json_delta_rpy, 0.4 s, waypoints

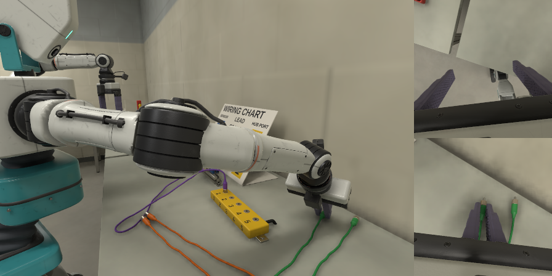R 525 -647 18, 65 -1 -76, -2 -100 0, 12. L 428 258 218, 0 0 -100, 0 -100 0, 128. Base. Camera -101 -761 363, 75 62 -23, 63 -77 -2

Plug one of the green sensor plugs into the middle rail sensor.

{"right": {"position": {"x": -0.3, "y": -0.3, "z": 0.6}, "grip": 0.00}, "left": {"position": {"x": 0.8, "y": 0.0, "z": 0.2}}, "base": {"forward": -0.5, "left": 0.0, "turn_left": 0.0}}
